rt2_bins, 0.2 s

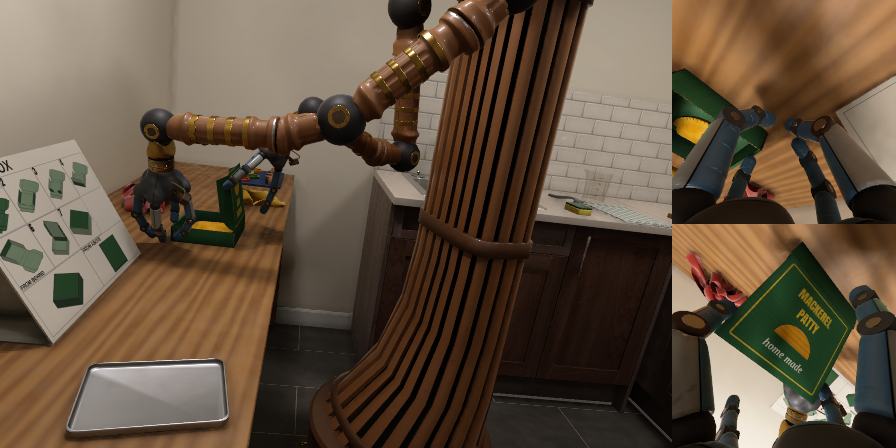R 565 -167 1017, 66 -20 -72, 29 96 0, 172, tips 0 -98 180, 120 0 175, 0 93 179, -126 0 172. L 745 -68 882, -6 -22 -97, 28 93 -23, 79, tips 0 15 180, 30 0 179, -2 -84 180, -30 0 179. Camera 733 1163 1297, -33 -90 -28, -94 30 13

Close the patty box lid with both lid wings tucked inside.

0 132 127 127 130 134 127 50 128 128 128 126 128 128 128 128 128 132 128 130 128 128 128 128 128 128 156 128 128 128 128 128 128 128 128 128 128 128 128
